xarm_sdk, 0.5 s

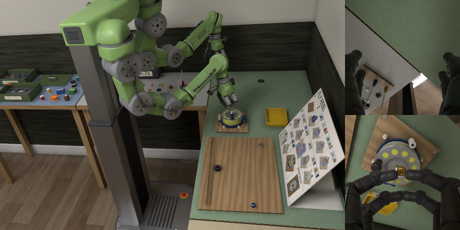R 427 173 109, 16 11 -98, -58 82 0, 9, tips 19 -14 131, 18 11 131, -18 6 129, -18 -6 129. L 333 485 179, 0 0 -100, 70 -71 0, 126, tips 18 74 147, 18 -74 147, -18 -74 147, -18 74 147. Base. Camera 538 -1178 1041, -24 78 -58, 97 21 -12
right.set_servo_cartesian([426.8, 172.9, 109.5, -179.8, 10.9, -144.7])
right.set_gripper_position(59)
right.move_thumb(18.7, -13.6, 131.2)
right.move_index(18.4, 11.2, 131.3)
right.move_middle(-18.4, 6.0, 129.2)
right.move_ring(-18.4, -5.9, 129.1)
left.set_servo_cartesian([332.8, 485.3, 179.0, 179.9, 0.0, 44.6])
left.set_gripper_position(850)
left.move_thumb(18.4, 74.0, 146.6)
left.move_index(18.4, -74.1, 146.5)
left.move_middle(-18.4, -74.1, 146.5)
left.move_ring(-18.4, 74.1, 146.5)
base.move(0.0, 0.0, 0.0)

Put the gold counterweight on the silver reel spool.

right.set_servo_cartesian([449.1, 221.1, 80.6, -179.9, 11.2, -137.0])
right.set_gripper_position(0)
right.move_thumb(18.6, -5.7, 126.8)
right.move_index(18.4, -0.7, 124.9)
right.move_middle(-18.4, -2.0, 124.3)
right.move_ring(-18.4, 2.1, 124.2)
left.set_servo_cartesian([333.2, 485.6, 178.6, 179.9, 0.1, 44.6])
base.move(0.2, 0.1, 0.0)
